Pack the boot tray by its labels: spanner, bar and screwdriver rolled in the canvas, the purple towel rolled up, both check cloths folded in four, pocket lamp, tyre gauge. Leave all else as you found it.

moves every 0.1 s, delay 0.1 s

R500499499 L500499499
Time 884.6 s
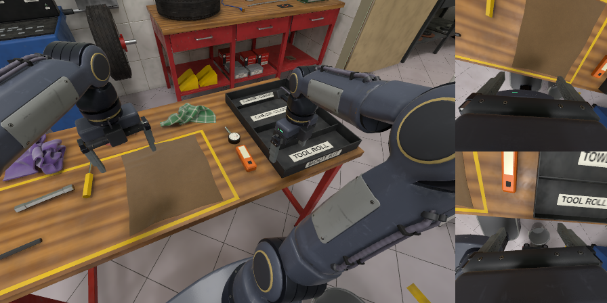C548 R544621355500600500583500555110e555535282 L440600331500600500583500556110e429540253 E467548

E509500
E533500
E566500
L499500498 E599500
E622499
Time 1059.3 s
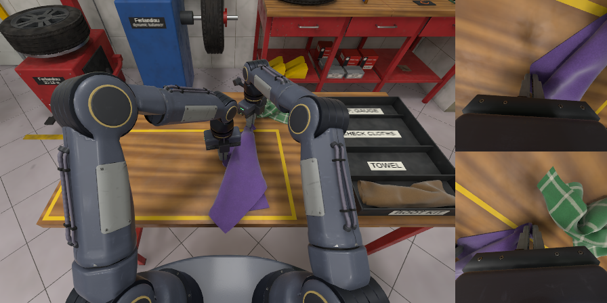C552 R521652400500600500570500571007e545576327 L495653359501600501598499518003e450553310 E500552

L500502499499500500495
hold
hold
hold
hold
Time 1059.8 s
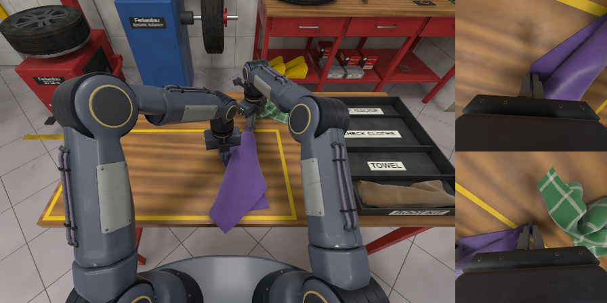C552 R521652400500600500570500571007e545576327 L495653359501600500598499518003e450553310 E500552

L500502498
hold
hold
L500502499
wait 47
L500497498
L499493498500500500517
L498487498
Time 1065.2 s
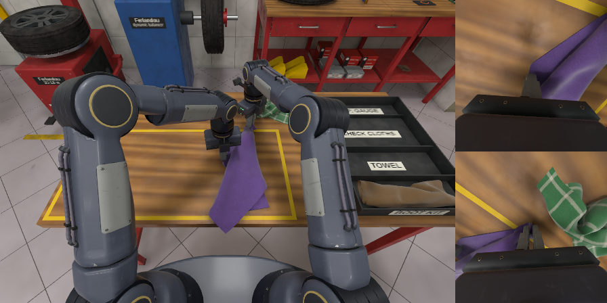C552 R521652400500600500570500571007e545576327 L495652359501600500598500518000e450553310 E500552

L498483499500500500536e494496496
L498483499e494496497
L497488499500500500530e496497497
L498491499e498498497
L499494498e499499499
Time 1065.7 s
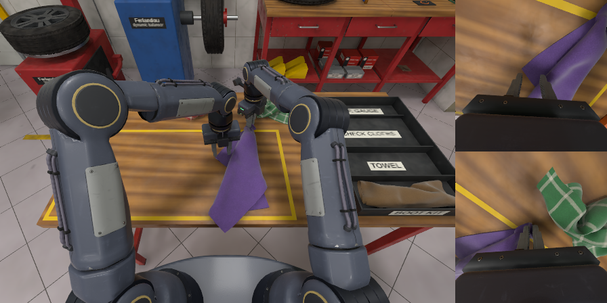C552 R521652400500600500570500571007e545576326 L494645359501600500598499518044e447551307 E500552

Le499500500
hold
L500499499
hold
hold
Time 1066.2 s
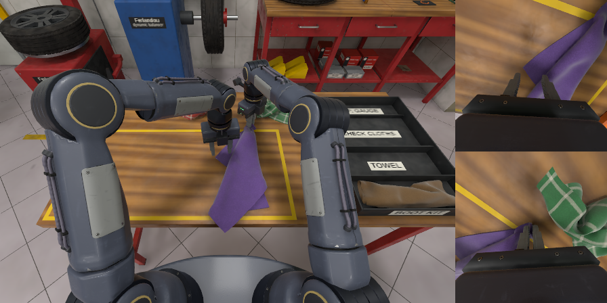C552 R521652400500600500570500571007e545576326 L494644359501600500598499518045e447550306 E500552

hold
hold
L501500499
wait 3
R500499498500500501500 L500500500500496500500
R500499498500500503500 L500500501500492500500
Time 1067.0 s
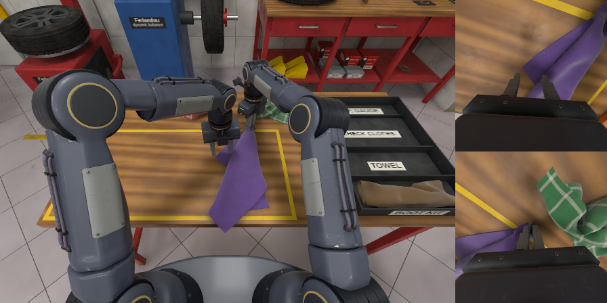C552 R521652400500600500570500571007e545576326 L494644359501600500598499518045e447550307 E500552

R500499499500500505500 L501501502500489500500
R500499500500500506500 L501501504500486500500
R500499500500500506500 L500502504500485500500
R500498500500500506500 L500502503501485500504
R500498499500500506500 L500501503501485500500
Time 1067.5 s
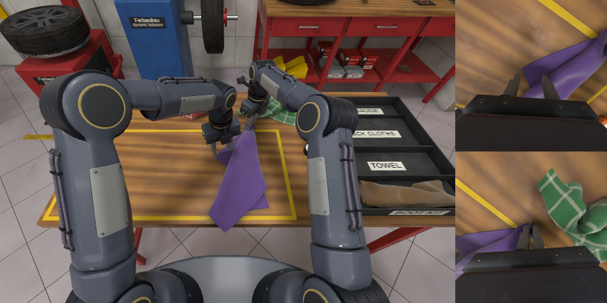C552 R521652400491600500570506571007e549575326 L494645361501600500592500539045e449551307 E500552

R500498499500500506500 L501500504500485500500
R500498499500500507500 L500501504500485500500
R500498499500500507500 L500502504500485500505
R500498499500500506500 L500501504500485500500
R499498499500500506500 L501502503500486500497
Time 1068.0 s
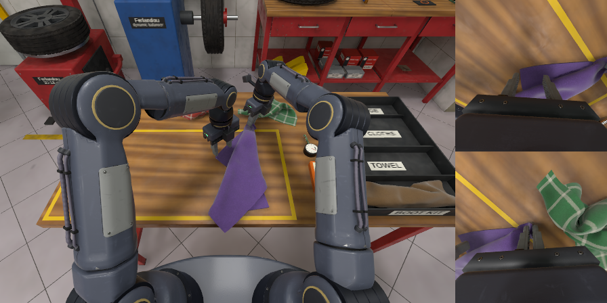C552 R522651400478598500569516571007e554575326 L495646363500600500575500566050e452551307 E500552

R500498499500500506500 L500505502500486500500
R500498499500500505500 L500508501500489500500
R499498499500500504500 L500509500500492500500
R500499499 L500509499500495500500
L500507499501497500500
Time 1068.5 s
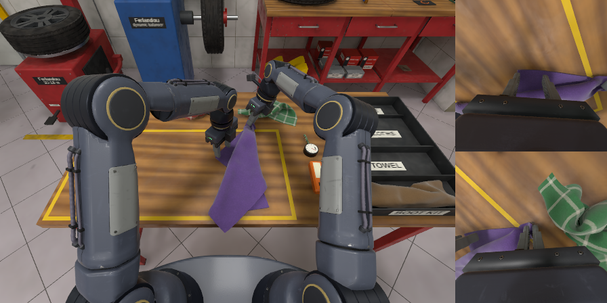C552 R521650400470595499567522571006e558576326 L495650365500600500559500580047e455552309 E500552

L500505499
L499505499500500500500
L499506499
L500505499
L500503499
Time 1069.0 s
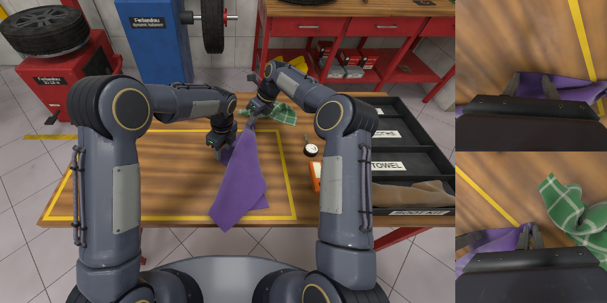C552 R521650400470595499567522571006e558576326 L495653365500600500558500581047e456553310 E500552

L500503499
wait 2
L500503499500500500493
L500503500500500500490
hold
L501503501500500500490
L501503501
L501503500500500500490
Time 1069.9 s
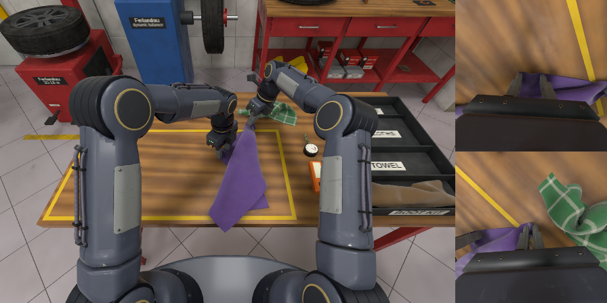C552 R521650400470595499567522571006e558576326 L495653365500600500558499581037e456554310 E500552

L501503501
L501503500500500500490
L501503500500500500490
L501503500500500500497
L501503500
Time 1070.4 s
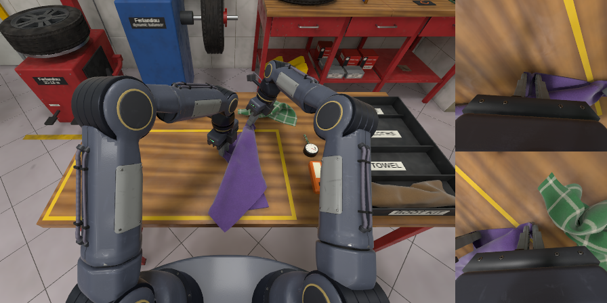C552 R521650400470595499567522571006e558576326 L496653366501600501558499582015e456554311 E500552

L501503500499500500494
L501503500
L500503500500500501497
L501503500
L501503500
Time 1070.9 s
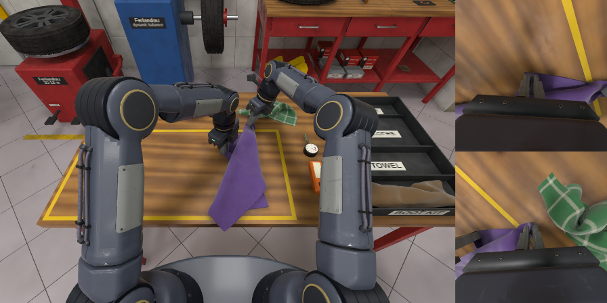C552 R521650400470595499567522571006e558576326 L496653367500600500558500582006e457555311 E500552

L500503500
L500503500
hold
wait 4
R500498498500501501500 L498500499502503498500
R500496497500502501500 L496496499504505496500
